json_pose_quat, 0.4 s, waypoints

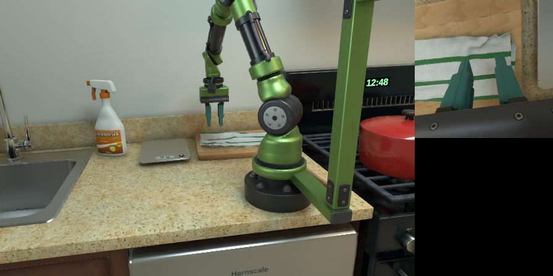R 99 -352 112, -1 0 -100, 100 -4 -1, 30. Camera 271 681 394, -13 -94 -31, -99 15 -4
{"arm": {"position": [0.099, -0.352, 0.112], "rotation": [0.002, -0.721, -0.693, 0.003], "gripper": 0.030}}

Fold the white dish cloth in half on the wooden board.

{"arm": {"position": [0.125, -0.355, 0.102], "rotation": [-0.001, -0.721, -0.693, 0.002]}}
